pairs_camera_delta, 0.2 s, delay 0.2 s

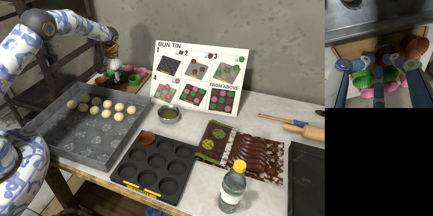R -242 -150 1150, -8 62 78, -47 -71 52, 16, tips 0 -16 147, 14 8 147, -14 8 146. Base. Camera 706, -3 -76 -64

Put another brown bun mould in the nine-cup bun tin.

position x=-2 y=+18 z=+24 rotation rx=+0.2 ry=-0.1 rz=+0.0 grip=+1 thumb thumb_x=+0 thumb_y=+0 thumb_z=+1 index index_x=+0 index_y=+0 index_z=+0 middle middle_x=+0 middle_y=+0 middle_z=+0 | base forward=+0 left=+0 turn_left=+0.0
